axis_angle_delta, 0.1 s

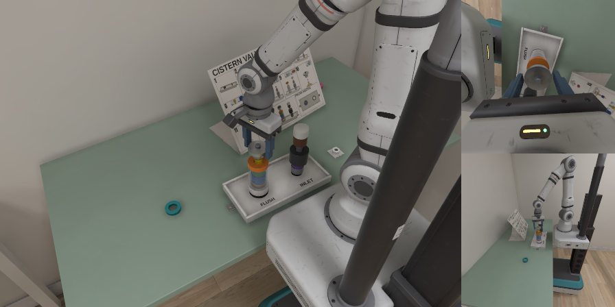R 327 119 995, 0 0 -100, 95 31 0, 62. Base. Camera -236 453 1627, 65 -29 -70, -47 -88 -7

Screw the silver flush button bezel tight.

position: 0.0 0.0 0.1; rotation: 0.00 0.00 1.00 29.0
base: 0.0 0.0 0.0
